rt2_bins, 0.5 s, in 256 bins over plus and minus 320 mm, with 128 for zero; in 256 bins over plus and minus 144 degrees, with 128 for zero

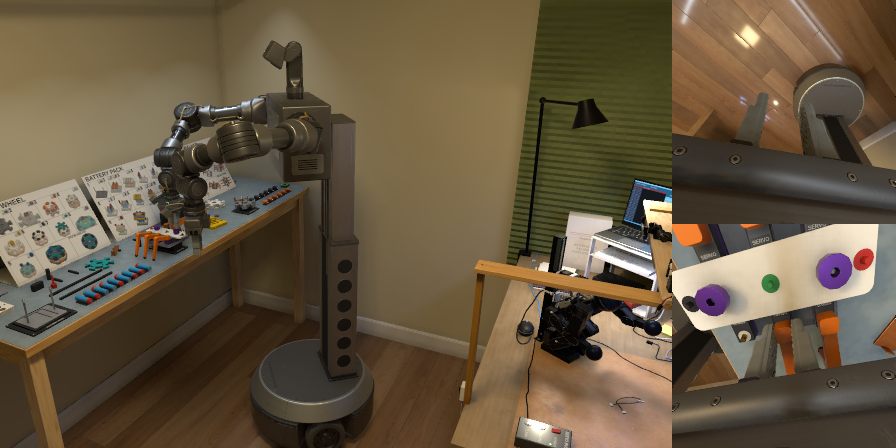R 532 -175 82, 1 0 -100, 76 -65 0, 17. L 447 371 200, 0 0 -100, -17 -98 0, 34. Base. Camera 445 2007 900, -25 -90 -36, -96 26 0

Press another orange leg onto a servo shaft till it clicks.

0 128 128 128 128 128 128 182 128 128 128 128 128 128 176 128 128 128
